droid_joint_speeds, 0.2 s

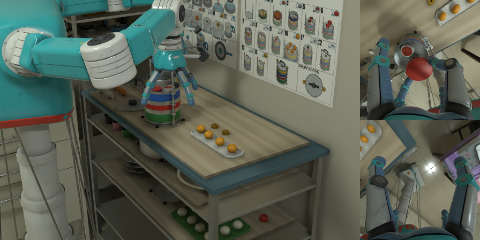R joints 68 83 -50 123 -77 97 33, 366 -332 289, 0 0 -100, -92 -40 0, 126, tips 0 -83 117, 83 0 117, 0 83 117, -83 0 117. L joints 84 38 -64 83 -84 99 1, 482 124 252, -11 -3 -99, 48 -88 -3, 48, tips 0 31 123, 79 0 121, 0 -31 123, -76 0 122. Torso joints 508. Base. Camera 63 -1543 750, 24 89 -39, 96 -27 -2

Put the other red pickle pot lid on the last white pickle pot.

[0.00, 0.00, 0.00, 0.00, 0.00, 0.00, 0.00, 0.00, 0.000, 0.000, 0.000, 0.000, 0.000, 0.000, 0.000, 0.000, 0.000, 0.000, 0.000, 0.000, -0.16, 0.32, 0.03, 0.16, -0.04, -0.01, -0.88, 0.73, 0.000, 0.000, 0.000, 0.000, 0.000, 0.000, 0.000, 0.000, 0.000, 0.000, 0.000, 0.000, 0.000, 0.000, 0.000, 0.00]
